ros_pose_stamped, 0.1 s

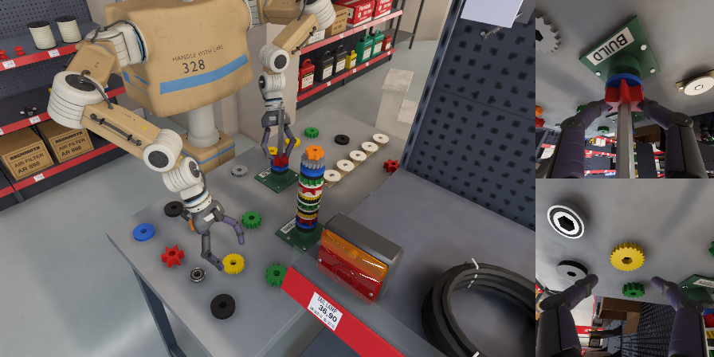R 548 -325 56, 48 13 -87, -25 97 0, 74, tips 0 -46 146, 0 45 147. L 392 24 94, 41 -24 -88, 50 86 -1, 29, tips 0 23 146, 0 -23 146. Base. Camera 987 -646 754, -53 55 -65, 71 70 1
right_pose: {position: {x: 0.5477, y: -0.3248, z: 0.0565}, orientation: {x: -0.124, y: 0.958, z: 0.032, w: 0.256}}
right_gripper: {position: 0.0741}
right_thumb: {thumb_x: 0.0000, thumb_y: -0.0458, thumb_z: 0.1458}
right_index: {index_x: 0.0000, index_y: 0.0449, index_z: 0.1465}
left_pose: {position: {x: 0.3923, y: 0.0238, z: 0.0935}, orientation: {x: 0.252, y: 0.936, z: -0.067, w: 0.236}}
left_gripper: {position: 0.0291}
left_thumb: {thumb_x: 0.0000, thumb_y: 0.0227, thumb_z: 0.1460}
left_index: {index_x: 0.0000, index_y: -0.0230, index_z: 0.1464}
base: {forward: 0.0000, left: 0.0000, turn_left: 0.000}

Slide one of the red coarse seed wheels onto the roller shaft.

right_pose: {position: {x: 0.5477, y: -0.3247, z: 0.0566}, orientation: {x: -0.124, y: 0.958, z: 0.032, w: 0.256}}
right_gripper: {position: 0.0739}
right_thumb: {thumb_x: 0.0000, thumb_y: -0.0459, thumb_z: 0.1458}
left_pose: {position: {x: 0.3921, y: 0.0228, z: 0.0922}, orientation: {x: 0.252, y: 0.936, z: -0.067, w: 0.236}}
left_gripper: {position: 0.0145}
left_thumb: {thumb_x: 0.0000, thumb_y: 0.0100, thumb_z: 0.1421}
left_index: {index_x: 0.0000, index_y: -0.0032, index_z: 0.1394}
